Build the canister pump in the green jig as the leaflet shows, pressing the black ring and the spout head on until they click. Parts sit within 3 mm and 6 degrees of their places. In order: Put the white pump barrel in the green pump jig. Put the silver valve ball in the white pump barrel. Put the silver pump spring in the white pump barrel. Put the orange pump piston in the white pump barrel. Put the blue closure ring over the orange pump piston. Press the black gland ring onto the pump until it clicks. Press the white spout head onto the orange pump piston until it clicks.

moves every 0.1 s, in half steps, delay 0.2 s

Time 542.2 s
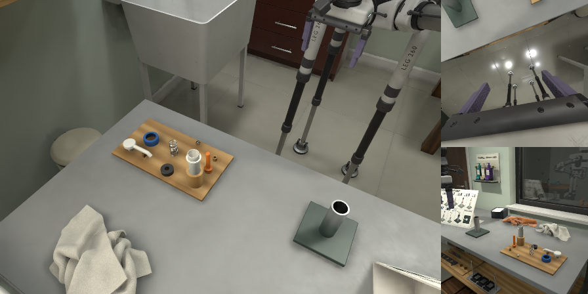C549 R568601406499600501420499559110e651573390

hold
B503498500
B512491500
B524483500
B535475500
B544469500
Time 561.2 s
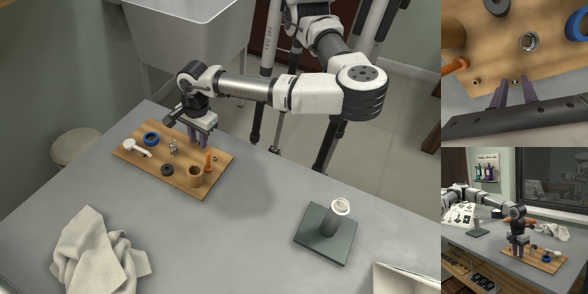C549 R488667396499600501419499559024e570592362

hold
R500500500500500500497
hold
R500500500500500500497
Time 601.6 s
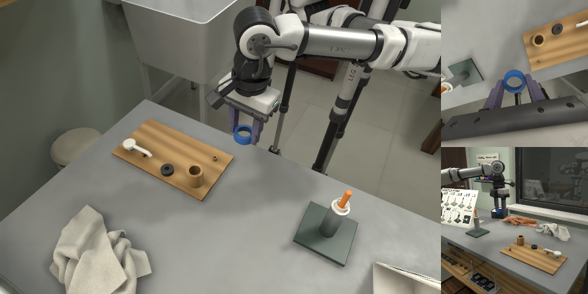C549 R521618356499600501419498559044e608576377

R592478441e552478544
R592478441e546466547
R592482441e539480539
R590488440e532498529
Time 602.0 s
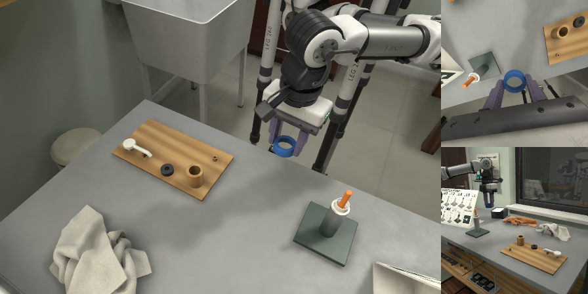C549 R541614344499600501419499559044e619573386

R589496437
R587504438
R570528450
R546552465
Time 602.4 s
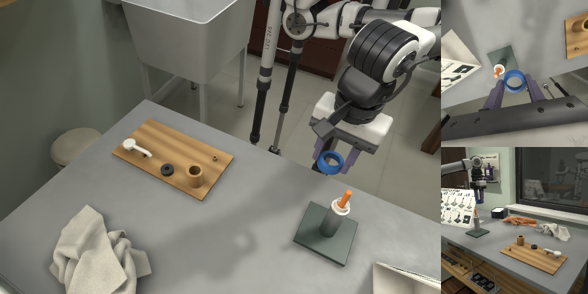C549 R557612333499600501419498559044e624574390

R522566482
R507568495
R499562502
R499552502
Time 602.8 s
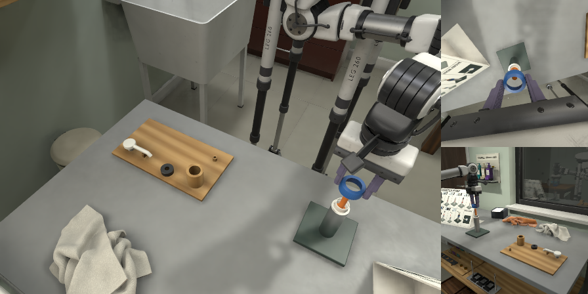C549 R566625327499600501419499559044e628581391

R501542503
R502534501
R500522500
R498512499
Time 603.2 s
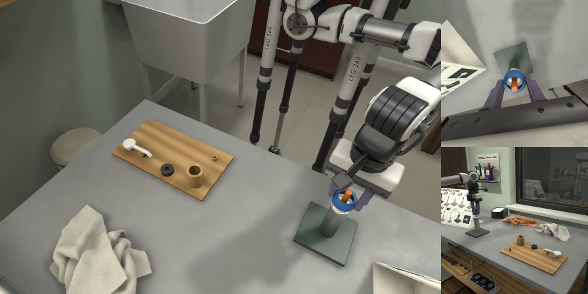C549 R566633327499600501419499559044e629585391

hold
R500502500
hold
hold
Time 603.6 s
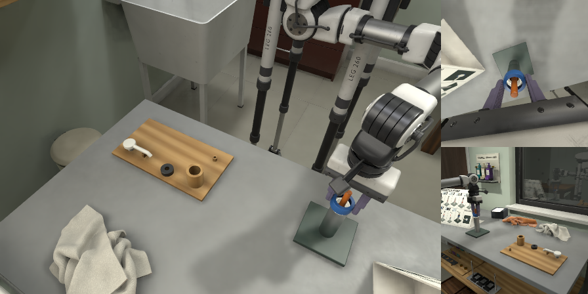C549 R566636327499600501419499559044e629587391

R502502501
R504504502
R504506502
R502506501
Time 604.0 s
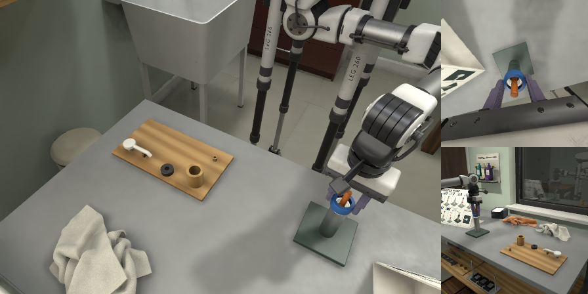C549 R566636327499600501419499559044e629587391

R500506500
R500506500
R500506500
R500506500
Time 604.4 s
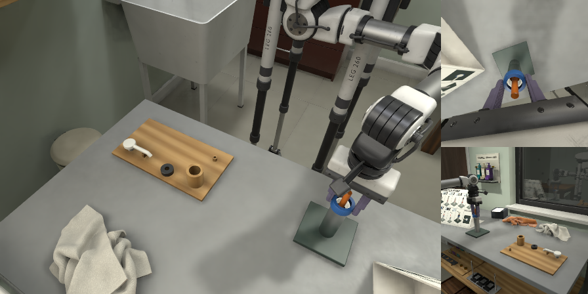C549 R567638327499600501419499559044e630588392

R500506500
R499506502
R499508502
R499512502
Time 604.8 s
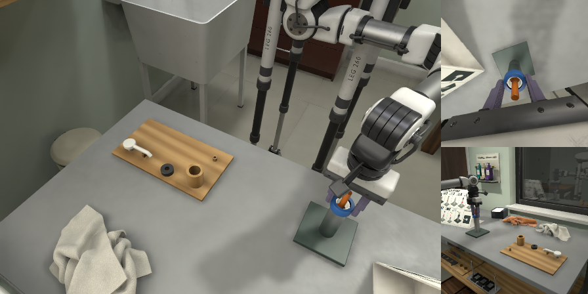C549 R567638327499600500419499559044e630588392

R500514500
R500514500
R500514500
R500516500
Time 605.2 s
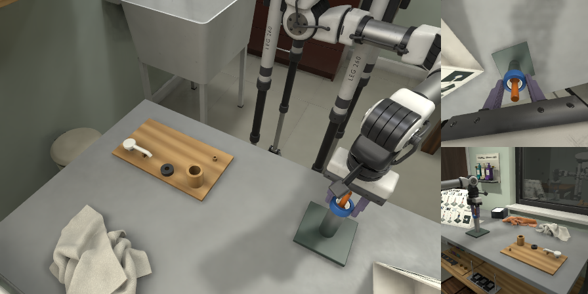C549 R567639327499600500419499559044e630589392

hold
R498512499
hold
hold
